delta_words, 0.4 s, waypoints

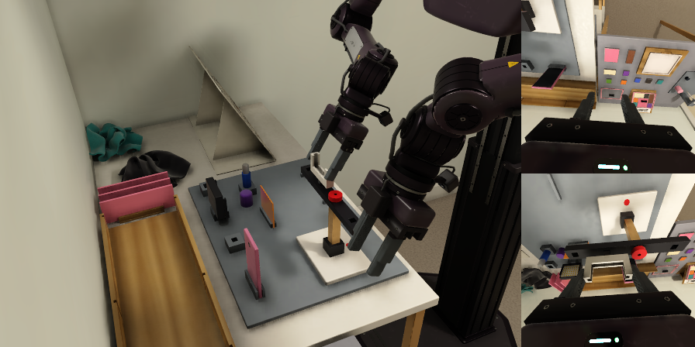R 102 554 842, -47 87 -18, 34 -1 -94, 79. L 133 509 515, -39 91 -15, 34 -1 -94, 48. Base. Camera 777, -3 56 83, 100 6 0

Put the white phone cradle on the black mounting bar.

R down 2 ccw 1 close 10 L right 0 B500500500
